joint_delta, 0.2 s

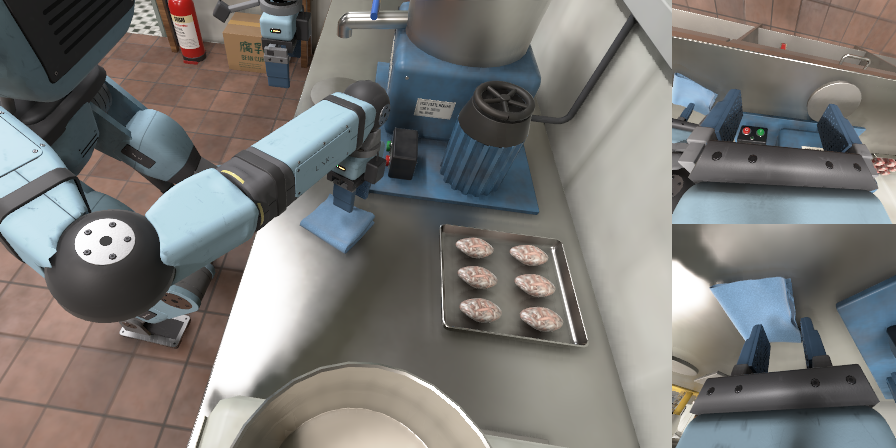R joints 73 28 -87 90 71 -94 90, 614 -155 48, -2 -18 -98, 47 86 -17, 40. L joints 74 23 -78 115 79 -102 89, 457 38 173, 0 0 -100, 0 100 0, 94. Torso joints 308. Camera 625 -619 576, -5 60 -80, 99 14 5

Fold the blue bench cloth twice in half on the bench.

R502492496480517493421500
